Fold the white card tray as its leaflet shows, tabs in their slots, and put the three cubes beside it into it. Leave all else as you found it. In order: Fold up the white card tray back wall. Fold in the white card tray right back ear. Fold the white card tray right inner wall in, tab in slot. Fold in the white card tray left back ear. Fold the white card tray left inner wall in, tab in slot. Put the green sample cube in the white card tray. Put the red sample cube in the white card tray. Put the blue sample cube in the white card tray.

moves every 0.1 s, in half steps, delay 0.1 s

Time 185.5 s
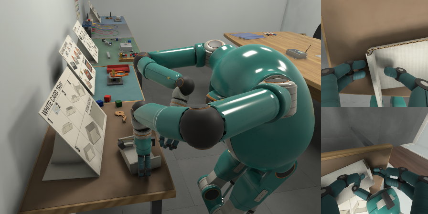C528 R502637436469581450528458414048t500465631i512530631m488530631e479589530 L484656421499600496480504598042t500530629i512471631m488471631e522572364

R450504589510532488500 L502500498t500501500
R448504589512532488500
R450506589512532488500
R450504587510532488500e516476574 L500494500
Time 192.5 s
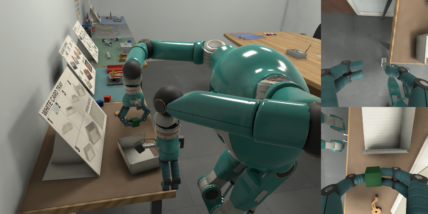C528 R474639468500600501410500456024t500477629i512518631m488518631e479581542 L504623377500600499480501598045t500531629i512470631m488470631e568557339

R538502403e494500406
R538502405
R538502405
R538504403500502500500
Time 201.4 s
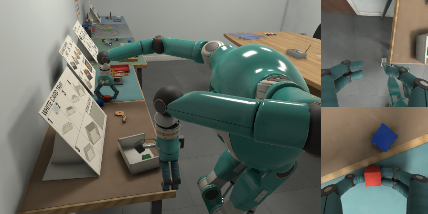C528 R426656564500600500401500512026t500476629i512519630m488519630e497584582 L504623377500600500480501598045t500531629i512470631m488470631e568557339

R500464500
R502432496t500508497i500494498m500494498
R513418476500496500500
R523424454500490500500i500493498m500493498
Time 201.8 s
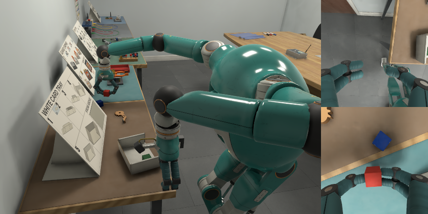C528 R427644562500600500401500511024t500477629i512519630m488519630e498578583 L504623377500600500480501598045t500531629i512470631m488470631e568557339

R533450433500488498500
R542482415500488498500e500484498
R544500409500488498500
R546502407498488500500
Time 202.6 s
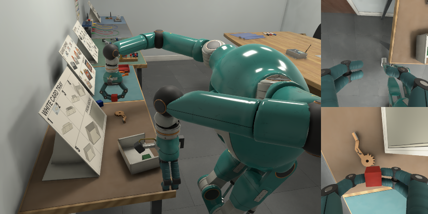C528 R445638524500600501400500492024t500477629i512518630m488519630e494576579 L504623377500600500480501598045t500531629i512470631m488470631e568556339

R546502409500488500500e475502463
R546502409498488498500e473508457
R544502409498488498500e471508449
R544504409500488500500
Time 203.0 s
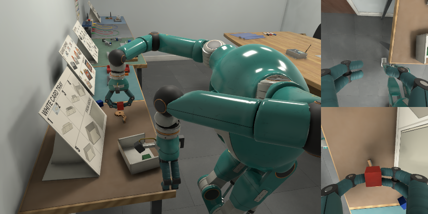C528 R455639503500600500402500483024t500477629i512518630m488519630e488577569 L504623377500600499480501598045t500531629i512470631m488470631e568556339

R544502409500490500500
R546502409500490498500
R544502409500488500500
R544502409500488500500
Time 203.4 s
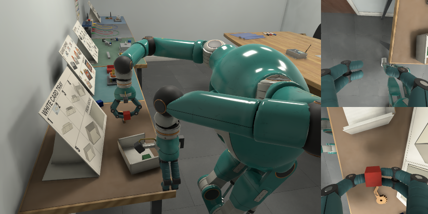C528 R464639482500600501403500474024t500477629i512518630m488519630e482580554 L504623377500600499480501598045t500531629i512470631m488470631e568556339

R546502407498488500500e480502418
R544502409498488500500
R544502409500488500500
R544500409500488500500
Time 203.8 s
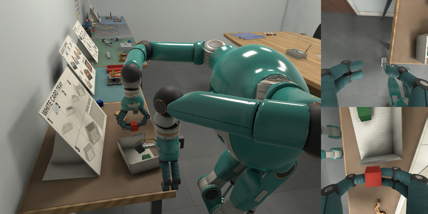C528 R474640462500600501406500466024t500477629i512518630m488519630e479581536 L504623377500600499480501598045t500531629i512470631m488470631e568557339

R544502407500488500500
R542502413498488500500
R525502449
R508500484
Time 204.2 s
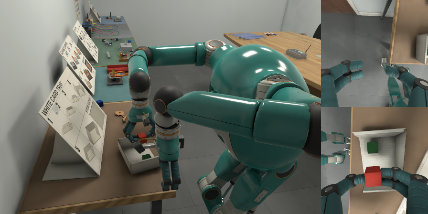C528 R482640444500600500409500458024t500477629i512518630m488519630e479582519 L504623376500600500480501598045t500531629i512470631m488470631e568557339

hold
hold
hold
hold
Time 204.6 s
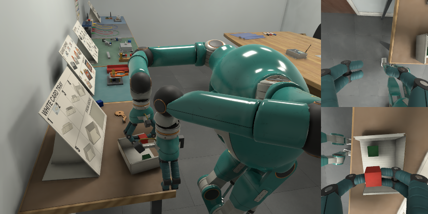C528 R482640444500600500409500459024t500477629i512518630m488519630e479582519 L504623377500600500480501598045t500531629i512470631m488470631e568557339

R500516500
R500534500502498500500t500507498i500493497m500493497
R500556500e502522498
R500568500
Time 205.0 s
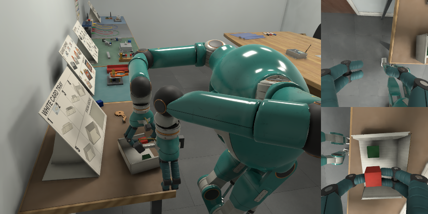C528 R482647444500600501409500458024t500477629i512518630m488518630e480586518 L504623377500600500480501598045t500531629i512470631m488470631e568557339

R500556500
R500536500
R500516500
hold
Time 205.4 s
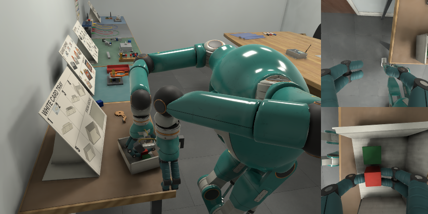C528 R482656444500600501409500458024t500477629i512518630m488518630e480590518 L504623377500600500480501598045t500531629i512470631m488470631e568557339

hold
Rt500504499i500497499m500497499
Rt500500499i500499500m500499500
Rt500498500i500501500m500501500
Rt500497500i500503500m500503500
Rt500497500i500504500m500504500
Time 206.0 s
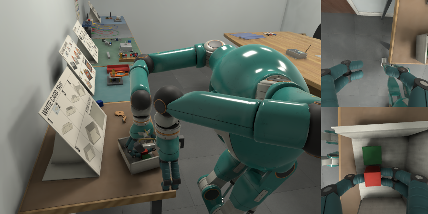C528 R482656444500600501409500458028t500474630i512519631m488520631e480590518 L504623377500600500480501598045t500531629i512470631m488470631e568557339

Rt500494500i500509500m500509500
Rt500497500m500507500
hold
hold
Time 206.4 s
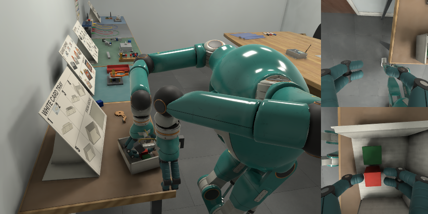C528 R482656445500600501409500458040t500470630i512527631m488527631e480590518 L504623377500600500480501598045t500531629i512470631m488470631e568557339

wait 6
R500498500
R500484500
R500456500
R500438500
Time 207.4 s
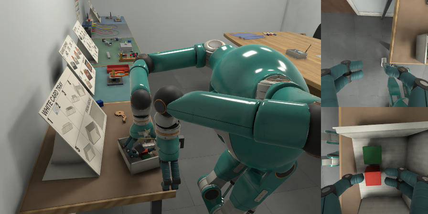C528 R482653445500600501409500458041t500470630i512528631m488528631e480588519 L504623377500600500480501598045t500531629i512470631m488470631e568557339

R500436500
R490450522500498500500
R473474559500496500500
R460492585500494500500e494488586
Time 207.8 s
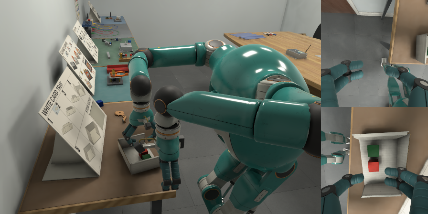C528 R480641448500600500410500457041t500470630i512528631m488528631e479583525 L504623376500600500480500598045t500531629i512470631m488470631e568557339

R456498591500492500500e500488590
R456496591500492500500
R456496591500492500500
R456496591500492498500
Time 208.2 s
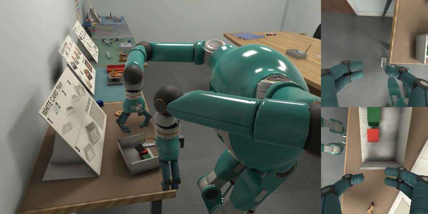C528 R472640466499600500412499452041t500470630i512528631m488528631e479581540 L504623377500600500480500598045t500531629i512470631m488470631e568556339

R454496591500492500500
R456496591502492500500
R456496589502492500500e525484567
R454496589500492500500
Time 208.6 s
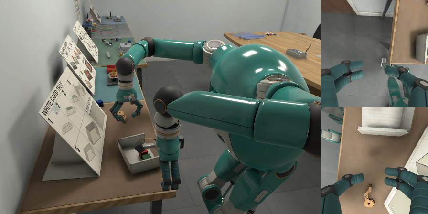C528 R461639489500600500416500446041t500470630i512528631m488528631e485579562 L504623377500600500480500598045t500531629i512470631m488470631e568556339

R456496589500492500500
R456496591500492500500
R454496591500492502500
R454496591500492502500
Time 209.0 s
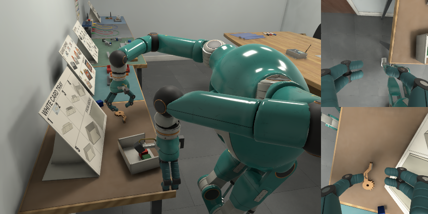C528 R452638509500600500419500441041t500470630i512528631m488528631e491577574 L504623377500600500480500598045t500531629i512470631m488470631e568556339

R456496591502492500500
R450498587502492500500e519488526
R442502579500492502500
R430502570500492502500
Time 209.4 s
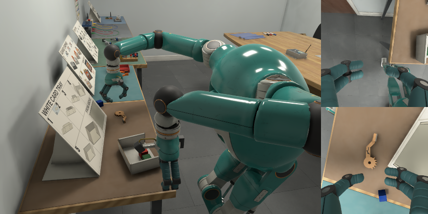C528 R441638529500600500423500436041t500470630i512528631m488528631e496575580 L504623377500600500480500598045t500531629i512470631m488470631e568557339

R421506562502492502500
R415510556502492502500
R413510554500492502500
R433506541500494502500
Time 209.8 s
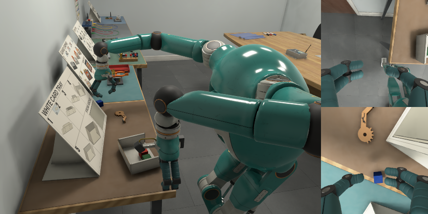C528 R424639543500600500427500432041t500470630i512528631m488528631e491579573 L504623377500600499480501598045t500531629i512470631m488470631e568557339

R470502517
hold
hold
R500500500502500500500
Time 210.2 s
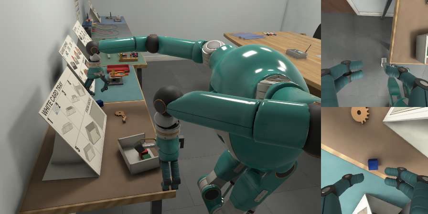C528 R418640547500600500428500430041t500470630i512528631m488528631e489579570 L504623377500600500480501598045t500531629i512470631m488470631e568557339

hold
hold
R502534498500496500500t500497500i500503500m500503500
R502568498498494500500
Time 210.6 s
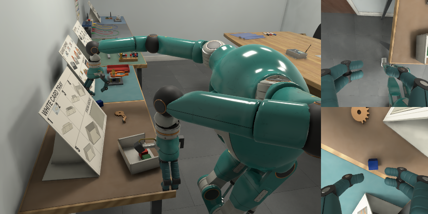C528 R418640547500600501429500430041t500470630i512528631m488528631e489581570 L504623377500600500480500598045t500531629i512470631m488470631e568557339

R502578500t500498500m500503500e500530498
R500566500
R500540498
hold
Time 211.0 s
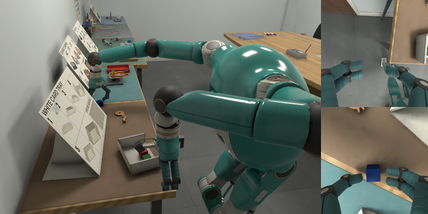C528 R418656547500600500431500428046t500468630i512531631m488531631e489586569 L504623377500600500480501598045t500531629i512470631m488470631e568557339

hold
hold
Rt500503500i500496500m500496500
Ri500495500m500495500
Rt500505500i500495500m500495500
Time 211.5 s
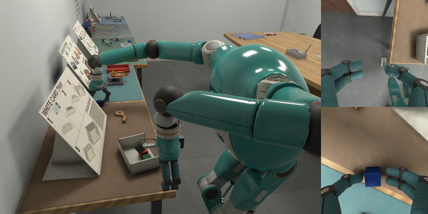C528 R418656547500600500430500428042t500470630i512528631m488528631e489586569 L504623377500600500480501598045t500531629i512470631m488470631e568557339

Rt500506500i500495500m500495500
Ri500495500m500495500
Ri500495500m500495500
Rt500502500i500495500m500495500
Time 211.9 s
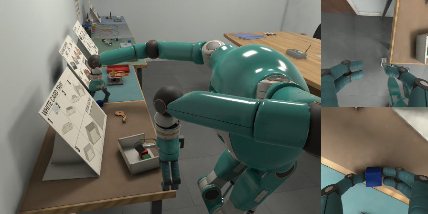C528 R418656547500600500430500428030t500475630i512523631m488523631e489586569 L504623377500600500480501598045t500531629i512470631m488470631e568557339

Rt500502500i500495500m500495500
Rt500503500i500495500m500495500
Rt500499500i500499500m500499500
Rt500502498i500498499m500498499
Rt500506496i500496497m500496497
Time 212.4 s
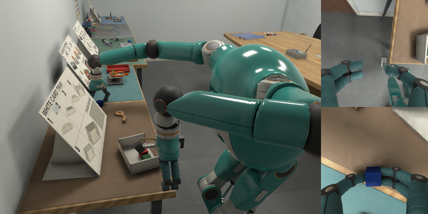C528 R418656547500600500430500428027t500475630i512519631m488519631e489586569 L504623377500600500480501598045t500531629i512470631m488470631e568557339

R500496500t500508496i500494497m500495497
R500466500
R504432498t500508498i500493498m500494498
R524416489500502500500
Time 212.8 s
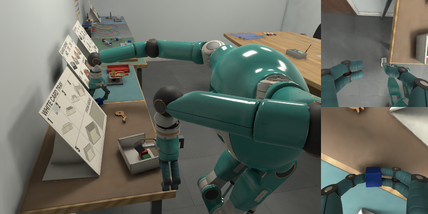C528 R418649547500600500430500428025t500477629i512519630m488519630e489583571 L504623377500600500480501598045t500531629i512470631m488470631e568557339

R549420475500506500500m500493498
R571450462500508500500t500508497i500493497
R585482452500510498500e533474543
R589498446500510496500
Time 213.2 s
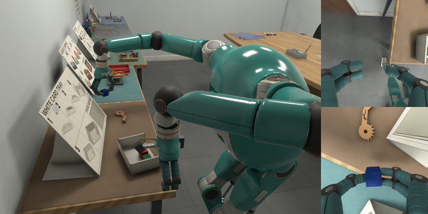C528 R430637540499600500427499431024t500477629i512519631m488518631e494577578 L504623377500600500480500598045t500531629i512470631m488470631e568556339

R581500436498508498500
R568504421498508498500
R552504409500510498500
R546504403500508498500
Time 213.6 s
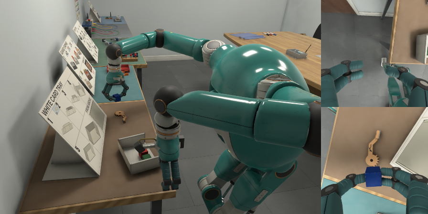C528 R448637522499600501422500438024t500477629i512519631m488518631e495576579 L504623377500600500480501598045t500531629i512470631m488470631e568556339

R544504403500508498500e469506455
R544504405498510498500e467506449
R544502405498508498500e467508443
R546502403500508498500
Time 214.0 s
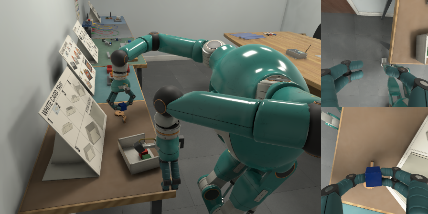C528 R457638500500600500418500443024t500477629i512519631m488518631e488577568 L504623377500600499480501598045t500531629i512470631m488470631e568557339

R546502403500508500500
R544504405500508500500
R544502405500508500500
R544502405500510500500
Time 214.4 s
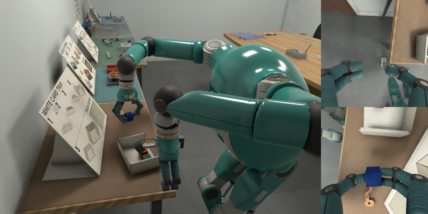C528 R467639479499600501414500448024t500477629i512519631m488518631e481580552 L504623377500600499480501598045t500531629i512470631m488470631e568556339

R544504403498510498500e484504414
R544504403498508500500
R544502405500508500500
R546502405500508500500
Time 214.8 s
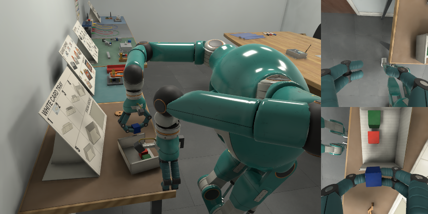C528 R477639457500600500411500454024t500477629i512519631m488518631e479581531 L504623377500600499480501598045t500531629i512470631m488470631e568556339

R542502411500508500500
R525502447
R508502484
hold
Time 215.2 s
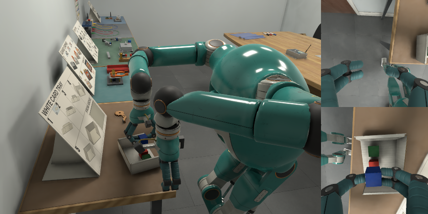C528 R482640444500600501409500458024t500477629i512519631m488518631e480582519 L504623377500600500480501598045t500531629i512470631m488470631e568556339

R498500502498500500500
R498500504
R492508518
R483514536
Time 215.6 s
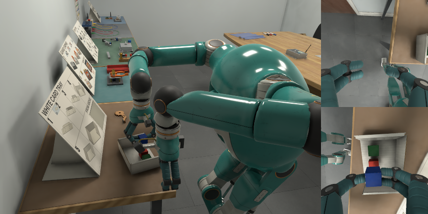C528 R482641446500600500409500458024t500477629i512519631m488518631e479583521 L504623377500600500480500598045t500531629i512470631m488470631e568556339

R479518544
R481522542e497504540
R489544524
R496564508
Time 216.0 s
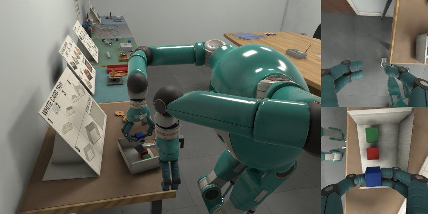C528 R478647454500600500409500458024t500477629i512519631m488518631e479585529 L504623377500600500480501598045t500531629i512470631m488470631e568556339

R500556500
R500536498500502500500
R500516500
hold
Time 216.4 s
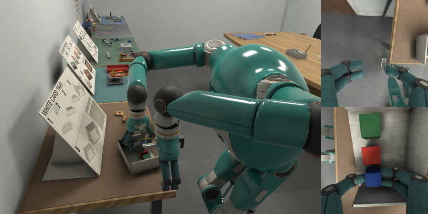C528 R478656454500600500409500459024t500477629i512518630m488518631e479590528 L504623377500600500480501598045t500531629i512470631m488470631e568556339

hold
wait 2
Rt500505498i500495498m500496498
Rt500501500i500499500m500499500
Rt500499500i500501500m500501500
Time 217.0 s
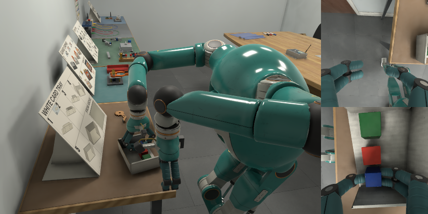C528 R478656454500600500409500459025t500477630i512518630m488518630e479590529 L504623377500600500480501598045t500531629i512470631m488470631e568556339

Rt500498500i500502500m500502500
Rt500497500i500504500m500504500
Rt500495500i500507500m500507500
Rt500494500i500508500m500508500
Rt500497500i500505500
